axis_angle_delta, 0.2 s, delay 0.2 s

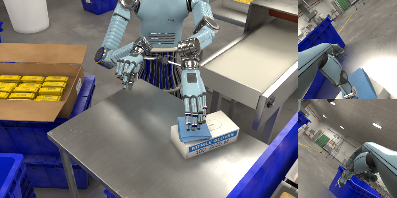R 699 -181 201, 55 -20 -81, 76 -28 59, 20, tips 17 58 127, 16 121 127, 7 68 81, -9 63 72, -21 61 62. L 836 37 166, -2 0 -100, -100 -1 2, 108, tips 16 -9 119, 25 -170 118, 6 -170 118, -12 -171 113, -28 -166 92. Camera 1676 -138 881, -79 3 -61, 4 100 0

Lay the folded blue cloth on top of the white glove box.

right position: -0.1 0.1 0.1; rotation: -0.53 0.13 -0.84 0.1; gripper: 2.1; thumb: -0.1 -0.2 0.0; index: 0.0 0.0 0.0; middle: 0.1 0.0 -0.1; ring: 0.0 0.0 0.0; little: 0.0 0.0 0.0
left position: -0.2 -0.5 -4.4; rotation: 0.08 0.99 -0.12 1.7; thumb: 0.0 0.0 0.0; index: 0.0 0.0 0.0; middle: 0.0 0.0 0.0; ring: 0.0 0.0 0.0; little: 0.0 -0.1 -0.1
